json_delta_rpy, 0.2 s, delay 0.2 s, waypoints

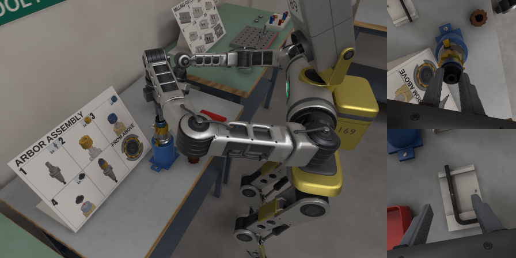R 544 -147 884, 13 48 -87, 96 -26 0, 60. L 509 77 1038, 0 0 -100, -66 75 0, 24. Base. Camera 241 727 1642, 16 -70 -70, -97 -23 1

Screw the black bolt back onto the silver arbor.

{"right": {"position": {"x": -0.5, "y": 0.4, "z": 0.6}, "rotation": {"roll": 0.2, "pitch": 0.0, "yaw": -0.1}}, "left": {"position": {"x": 0.3, "y": 0.3, "z": 0.3}, "rotation": {"roll": -0.2, "pitch": 0.1, "yaw": 52.2}}, "base": {"forward": -0.7, "left": 0.0, "turn_left": 0.0}}
